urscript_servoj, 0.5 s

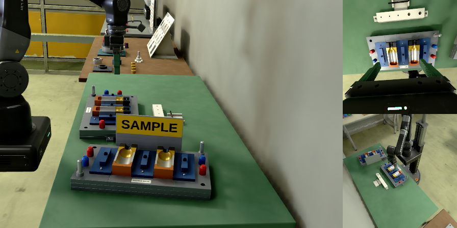R joints -37 17 100 0 62 37, 405 178 1062, 2 1 -100, 0 -100 -1, 110. Torso joints 487. Base. Camera 423 -1146 1412, 13 92 -37, 99 -12 6
servoj([-0.6464, 0.3015, 1.7408, -0.0030, 1.0818, 0.6482])
rq_move(0)
set_torso([0.487])
set_base([0.000, 0.000, 0.0000])

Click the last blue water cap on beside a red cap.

servoj([-0.6034, 0.2993, 1.7239, -0.0017, 1.1166, 0.6053])
set_base([0.000, 0.000, -0.0001])
